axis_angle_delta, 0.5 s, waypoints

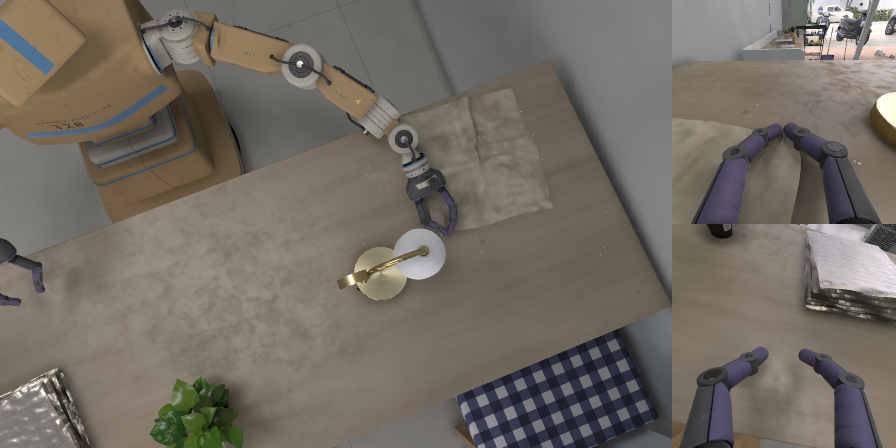R 504 -214 870, 67 2 -74, 17 -98 12, 34, tips 0 -26 146, 0 25 147. L 691 692 775, 93 13 -35, 14 -99 0, 0, tips 0 8 147, 0 -9 148. Camera 772 382 1937, -16 6 -99, 36 93 0

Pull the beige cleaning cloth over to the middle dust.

right position: 0.0 0.0 0.0; rotation: 1.00 0.01 0.08 0.1; gripper: 3.4; index: 0.0 0.0 0.0
left thumb: 0.0 -0.9 -0.4; index: 0.0 1.3 -0.6
